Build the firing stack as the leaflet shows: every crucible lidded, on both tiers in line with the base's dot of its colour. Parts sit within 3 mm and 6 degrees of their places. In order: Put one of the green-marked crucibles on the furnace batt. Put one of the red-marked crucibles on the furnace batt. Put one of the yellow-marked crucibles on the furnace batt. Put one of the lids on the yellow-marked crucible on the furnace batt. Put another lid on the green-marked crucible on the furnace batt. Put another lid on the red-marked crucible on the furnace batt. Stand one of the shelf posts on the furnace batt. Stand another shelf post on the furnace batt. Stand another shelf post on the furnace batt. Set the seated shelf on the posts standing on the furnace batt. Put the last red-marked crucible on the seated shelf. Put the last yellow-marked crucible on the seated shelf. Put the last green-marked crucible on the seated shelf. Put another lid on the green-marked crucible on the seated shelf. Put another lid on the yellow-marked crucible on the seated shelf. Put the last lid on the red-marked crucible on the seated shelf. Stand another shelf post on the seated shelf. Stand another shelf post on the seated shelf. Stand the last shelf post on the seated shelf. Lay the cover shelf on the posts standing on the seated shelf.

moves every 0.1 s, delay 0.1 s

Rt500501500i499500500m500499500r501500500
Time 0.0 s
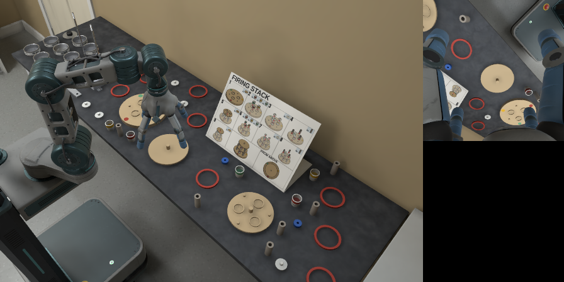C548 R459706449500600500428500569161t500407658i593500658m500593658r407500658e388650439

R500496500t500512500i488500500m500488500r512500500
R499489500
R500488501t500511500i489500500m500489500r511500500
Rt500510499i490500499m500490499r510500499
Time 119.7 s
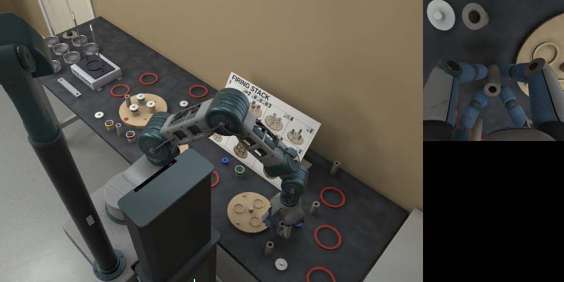C548 R557773400500600500499500600030t500474657i526500657m500524657r475500657e508658417

Rt500504500i496500500m500495500r504500500
Rt500504500i496500500m500495500r504500500
Ri496500500m500495500r504500500
Rt500504500i496500500m500495500r504500500
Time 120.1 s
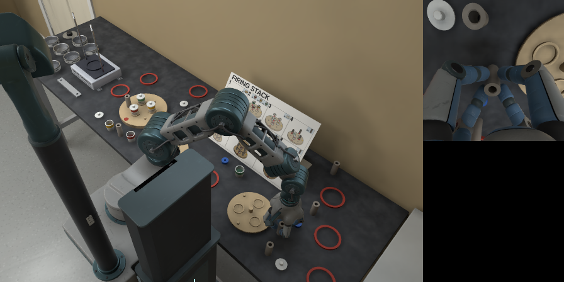C548 R557773400500600500499500600021t500479657i522500657m500519657r479500657e508658417

R500498500t500499500i496500500m500500499r504500500
R500491500i496500500m500500499r499500500
R499483500t500502499i498500499m500496498r502500499
R493476507t500506498i494500496m500490496r507500496
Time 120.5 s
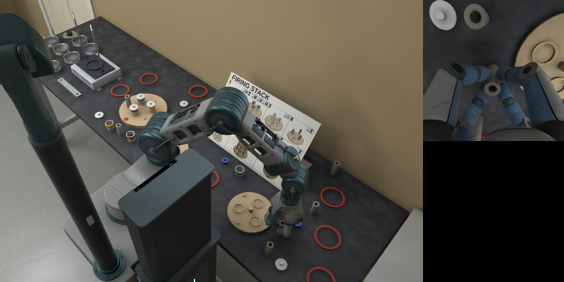C548 R557770400500600500499500600020t500478657i518500658m500518657r480500658e507657418

R486475517t500508497i490500495m500487495r512500495
R477481530500501500500t500506498i492500496m500490496r510500496
R470488540500502501500m500490496
R466493545500503501500t500506498i492500496m500489495
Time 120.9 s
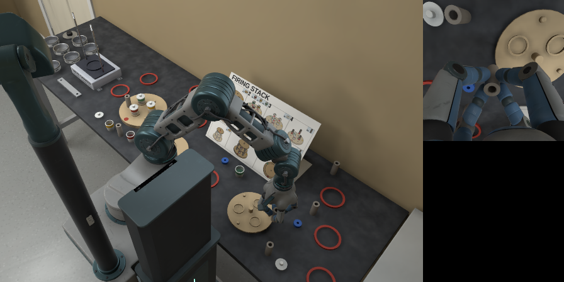C548 R550762409501600500500500600017t500480657i517500657m500516658r481500657e499650423

R465496545500504501500t500507497i490500496m500488494r511500495
R464498544500505500500t500508496i489500495m500486493r512500494
R465498545500506500500
R466497546500507501500i490500495
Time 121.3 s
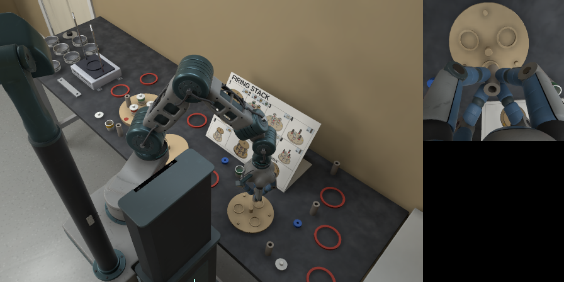C548 R537760426501600500506500600016t500481657i517500657m500516658r482500657e485644434

R468498547501507501500
R467497546501507501500
R466495545500508500500
R465495544500508500500
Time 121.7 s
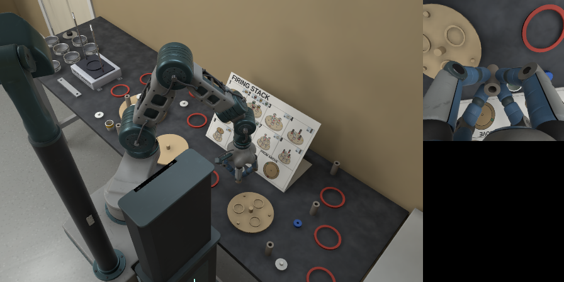C548 R523759445500600500516500599016t500481657i517500657m500516658r482500657e473641444

R466496545500507501500
R466495545501507501500
R465494545501508501500
R465494545500508500500
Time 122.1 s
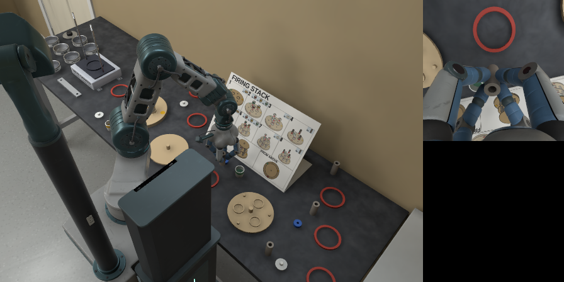C548 R506757467500600500529500596016t500481657i517500657m500516658r482500657e460639451

R466495545500507500500
R467495545500507500500
R467495545501508501500
R467494545501508500500
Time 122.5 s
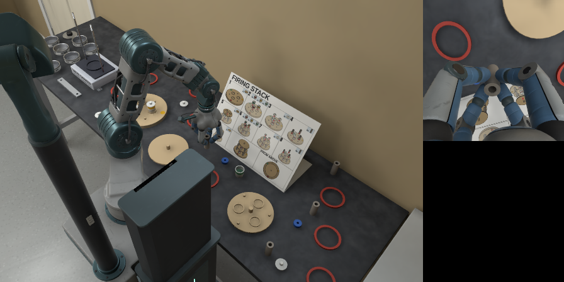C548 R493755484500600499538501592016t500481657i517500657m500516658r482500657e449639457

R467494544500507500500
R466494543500507500500
R466496543501508501500
R465498545501508501500
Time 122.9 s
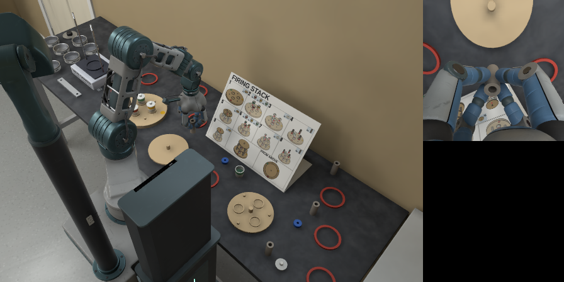C548 R479752502500600499548501588016t500481657i517500657m500516658r482500657e442640463

R465499546501507500500i491500495m501485492
R465497547501507500500
R466495546501508500500
R465495546500508500500
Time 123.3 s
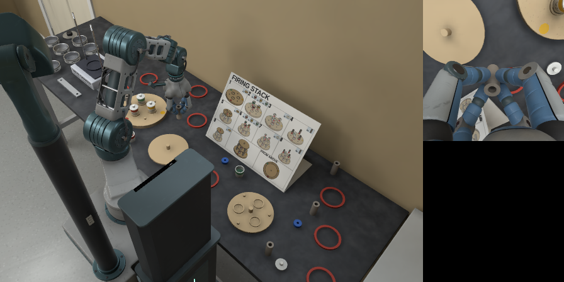C548 R464751522500600500558500581016t500481657i517500657m500516658r482500657e436643471

R465497547500507500500
R465497547501506500500
R466497547501505500500
R467499546501503500500
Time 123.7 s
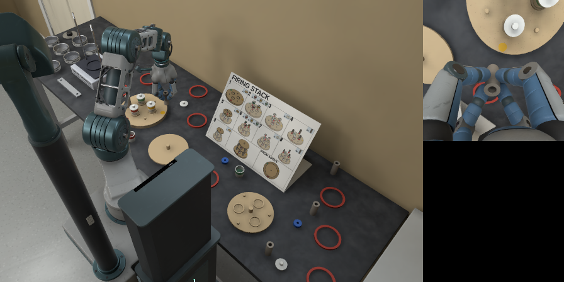C548 R449750542500600499567500575016t500481657i517500657m500516658r482500657e430650482

R467505545501503500500
R470513540
R475520532501501501500
R485523520i492500496m501485492
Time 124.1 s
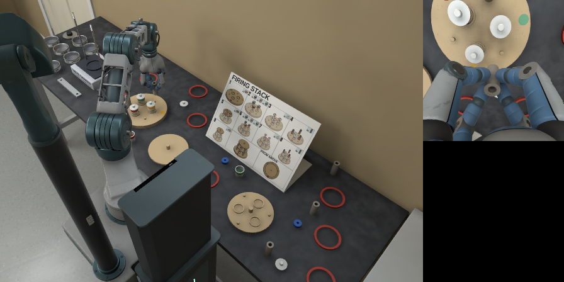C548 R434753562500600499570500571016t500481657i517500657m500516658r482500657e426661494

R494522509m501484492
R499513502m501484492
Rm501484492
R501500499m501484492
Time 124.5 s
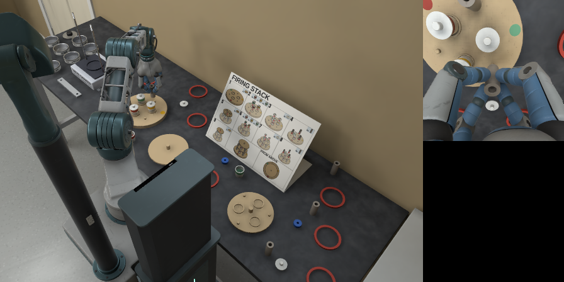C548 R431760566500600499570501571016t500481657i517500657m500516658r482500657e425669499

Ri492501497m501484492
R501501500i492501497m501484492
R501506500500500499500i492501497m501484491r512501494
R501513499i492501496m502484491
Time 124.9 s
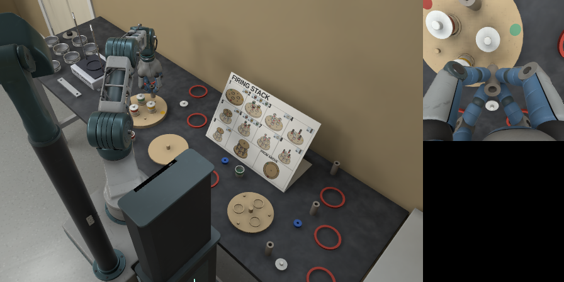C548 R431760566500600500570500571016t500481657i517500657m500516658r482500657e425668499

R500516499499500499500i492501496m502484491
R501515499500500499500i492501496m502484491
R501512500i492501496m502484491r511501494
R500508500i492501496m502484491r511501494
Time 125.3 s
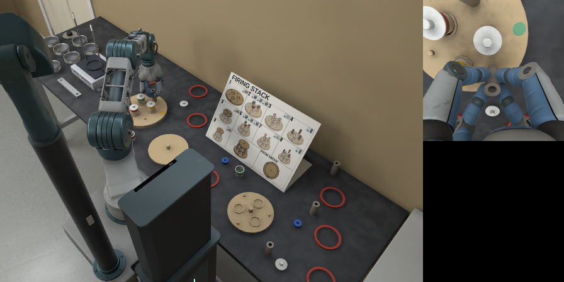C548 R431767565501600499570500571016t500481657i517500657m500516657r482500657e425671500

Ri492501496m502484491
R500501500i492501497m502484492r511501495
Ri492501497m502484491r511501495
Ri492501497m502484491r511501495
Rt500506497i494501497m501488493r509501496
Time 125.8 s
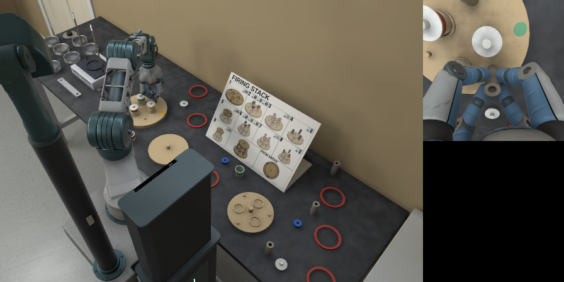C548 R431768566501600500570499571016t500481657i517500657m500516657r482500657e425672501

Rt500502499i498500499m500496498r503500499
Rt500499500i501500500m500501500r499500500
Rt500497500i503500500m500503500r497500500
Rt500495500i505500500m500505500r495500500
Rt500486500i515500499m500517499r486500499
Rt500489501i513500500m500515500r488500500
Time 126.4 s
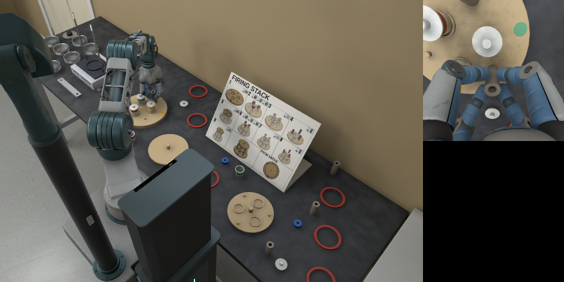C548 R431768566501600500570499571021t500479657i519500657m500518658r479500657e424672501

Rt500493501m500511500r492500500
hold
hold
R500499500
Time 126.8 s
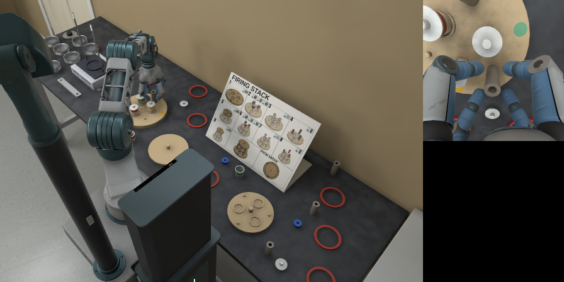C548 R431768566501600500570499571047t500467658i533500657m500533658r468500657e424672501

R500491500
R499482500
R500473498
R504468494
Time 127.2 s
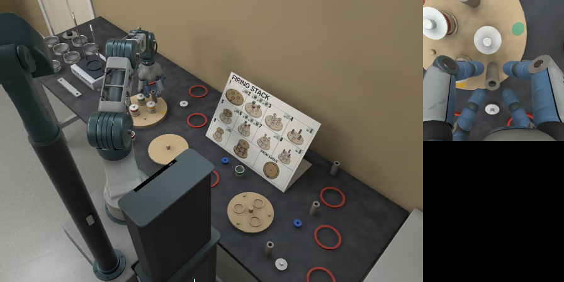C548 R431763566501600500570499571047t500467658i533500657m500533658r468500657e424670500

R513471486
R523479476499499500500
R531490466
R536499458499498500500
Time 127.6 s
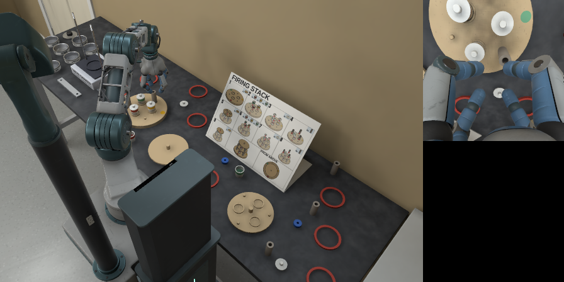C548 R436753560501600500570499572047t500467658i533500657m500533658r468500657e426661494

R537502455499496500500
R536501455500495500500
R536500455500495500500
R536499455499495500500e511486476
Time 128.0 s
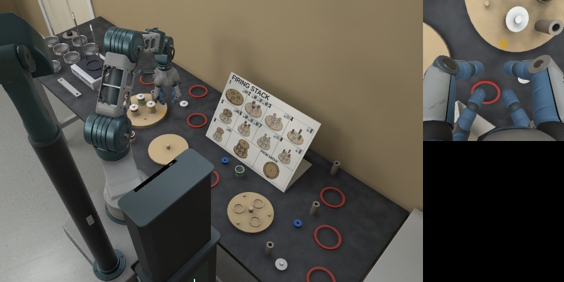C548 R452753542501600500566499575047t500467658i533500657m500533658r468500657e432651483

R537498456499494500500
R535499456499493500500
R537500454499493500500
R536500452499492500500
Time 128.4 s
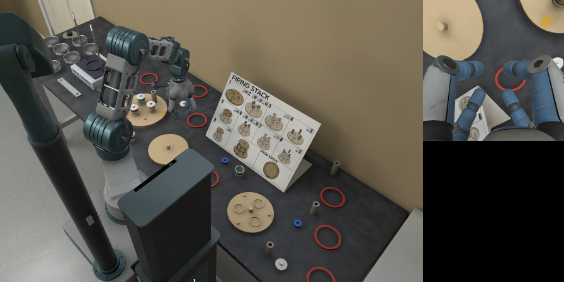C548 R469753520501600501558499582047t500467658i533500657m500533658r468500657e437644472

R534501451499492500500
R532503451499493500500
R530502452499493500500
R529500453499493500500
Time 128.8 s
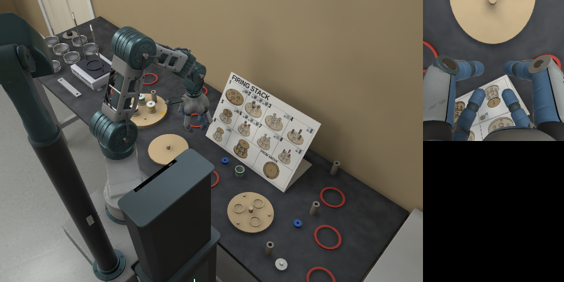C548 R483754499500600500548500588047t500467658i533500657m500533658r468500657e444640463

R530499452499493499500
R531499451499493500500
R531501451500493500500
R530503452500492500500
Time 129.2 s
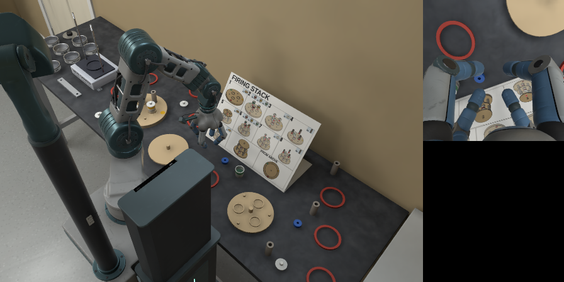C548 R494753482501600500539500592047t500467658i533500657m500533658r468500657e449638455

R529503451499492500500
R528502451499493500500
R527500450499493500500
R526498450500493500500
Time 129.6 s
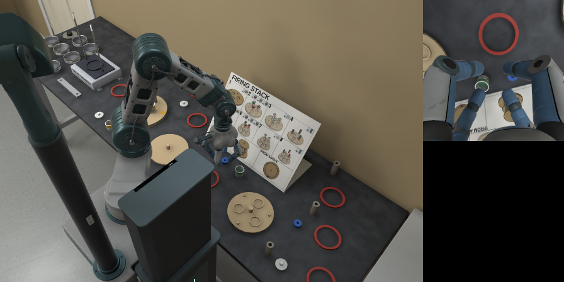C548 R507754461500600500529500596047t500467658i533500657m500533658r468500657e458637449

R526498449500493500500
R528500449499492500500
R528500449499492500500
R527500449500493500500
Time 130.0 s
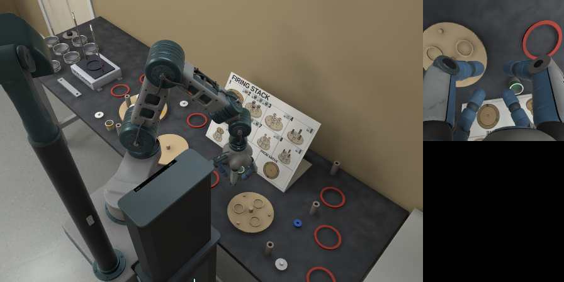C548 R518754439500600500518500598047t500467658i533500657m500533658r468500657e467638441

R527501449500493500500
R526502450499493500500
R526502450499494499500
R525502449500495499500
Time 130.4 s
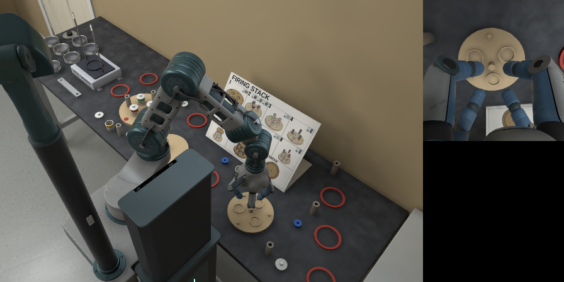C548 R531755415499600500506500600047t500467658i533500657m500533658r468500657e479640431

R521500447500496500500
R518498447499497500500
R517501449499498499500
R518506453
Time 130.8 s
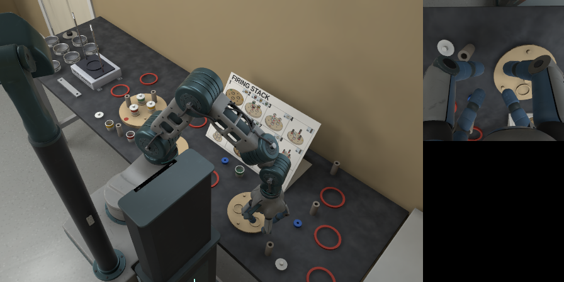C548 R540754392500600500500500600047t500467658i533500657m500533658r468500657e490644420

R513511467
R507514481500500500500
R503509493
hold
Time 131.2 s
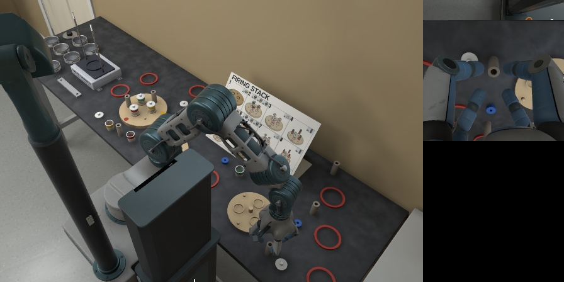C548 R545759380499600501499499600047t500467658i533500657m500533658r468500657e497648410

hold
R499500501
R499502500
R499507501
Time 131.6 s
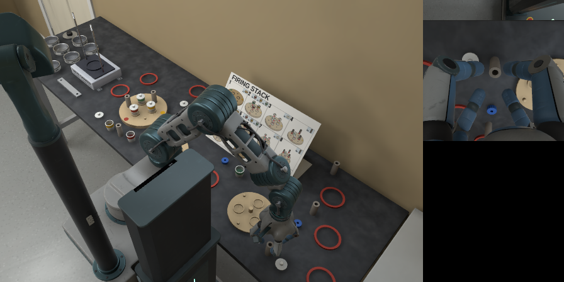C548 R545759380500600500500500600047t500467658i533500657m500533658r468500657e498649410

R499514502
R499522502
R500527501
R500524501
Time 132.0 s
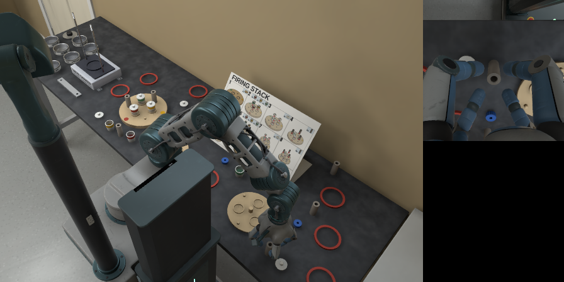C548 R545767381500600500500500600047t500467658i533500657m500533658r468500657e500651408

R500516500
R500507500
hold
R500500500
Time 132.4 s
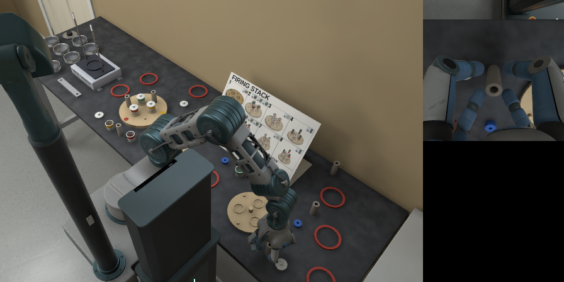C548 R545773381500600500500500600047t500467658i533500657m500533658r468500657e503655406

hold
Rt500506500i495500500m500495500r504500500
R500500500
Rt500506500m500495500r504500500
Rt500506500i495500500m500495500r504500500
Rt500506500i495500500m500495500r504500500
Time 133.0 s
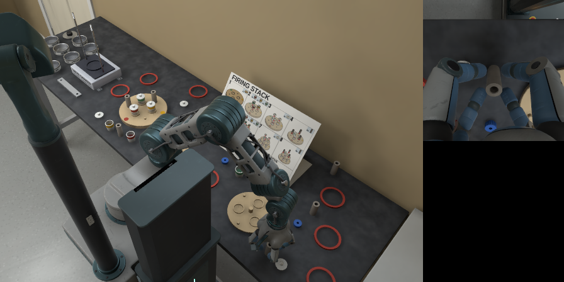C548 R545773381500600500500500600038t500472658i529500657m500529658r471500657e503655407

Rt500506500m500495500r504500500
Rt500506500i495500500m500495500r504500500
Rt500506500i495500500m500495500r504500500
Rt500506499i495500500m500495500r504500500
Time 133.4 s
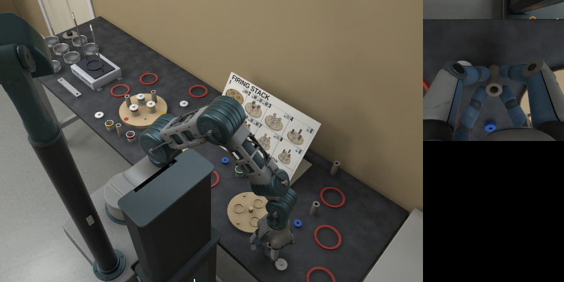C548 R545773381500600500500500600025t500480658i524500657m500523658r476500657e503655407

Rt500501499i495500500m500497500r504500500
R500499500i495500500m500500499r504500500
R500492500i500500499r505500500
R500482501i501500500r505500500
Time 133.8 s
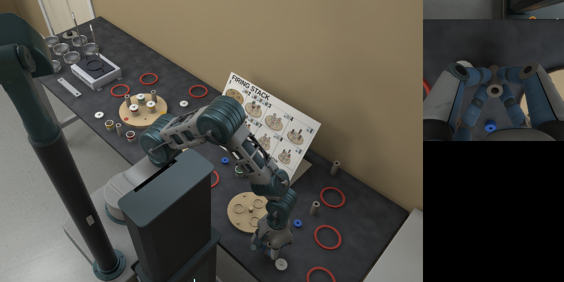C548 R545772381500600500500500600021t500482658i519500658m500522658r480500657e503655407

R497472506t500503499i495500498m500493498r504500498
R493466514500499500500t500506498i489500496m500488496r507500496
R489469528t500505498m500490497r505500497
R486476540t500505498i489500495m500490496r507500496
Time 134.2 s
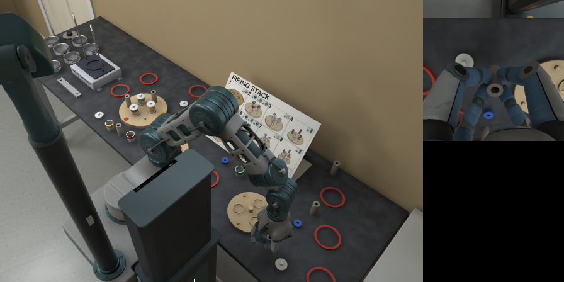C548 R544762383500600500499500600019t500483657i519500658m500521658r482500657e497649411

R483485548500499500500t500506497i488500494m500489495r508500495
R481491551t500505498i490500495m500490496r507500496
R480496551500498501500r506500497
R480499551500498501500i489500495r507500497
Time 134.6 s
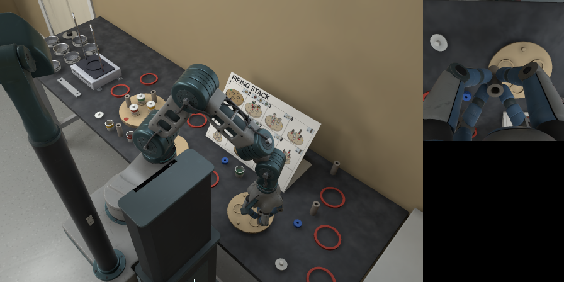C548 R538755400501600500498500600018t500484657i519500658m500521658r482500657e486642424

R479501551501498501500t500506497i488500494m501488495r508500496
R477502551501498500500t500505498i489500495m501489496r507500497
R476502551500497500500t500504498i490500495m501490496
R474501550500497501500t500505498i489500495m501489495
